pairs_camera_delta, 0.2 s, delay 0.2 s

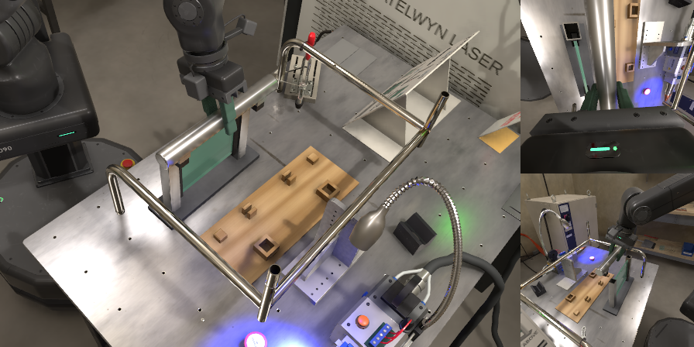R -67 -89 887, 13 72 68, 74 39 -55, 31. Camera 888, 8 -59 -80

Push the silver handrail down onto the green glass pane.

position x=-8 y=-6 z=+6 grip=-10
